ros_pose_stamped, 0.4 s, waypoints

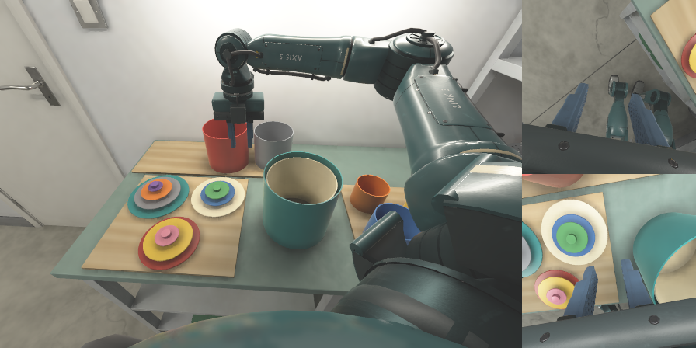R 498 -268 227, 0 0 -100, -55 -83 0, 31. L 418 268 282, 0 0 -100, 0 -100 0, 50. Base. Head -35 42. Camera 98 -48 527, 61 -43 -67, -57 -82 0
right_pose: {position: {x: 0.4983, y: -0.2676, z: 0.2266}, orientation: {x: -0.957, y: 0.289, z: 0.000, w: 0.000}}
right_gripper: {position: 0.0305}
left_pose: {position: {x: 0.4180, y: 0.2676, z: 0.2816}, orientation: {x: -1.000, y: 0.000, z: 0.002, w: 0.001}}
left_gripper: {position: 0.0505}
base: {forward: 0.0000, left: 0.0000, turn_left: 0.000}
head: {pan: -0.610, tilt: 0.733}

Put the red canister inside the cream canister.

right_pose: {position: {x: 0.5903, y: -0.3197, z: 0.2118}, orientation: {x: -0.869, y: 0.494, z: -0.001, w: -0.001}}
left_pose: {position: {x: 0.4180, y: 0.2677, z: 0.2816}, orientation: {x: -1.000, y: 0.000, z: 0.002, w: 0.001}}
base: {forward: 0.0001, left: 0.0000, turn_left: 0.000}
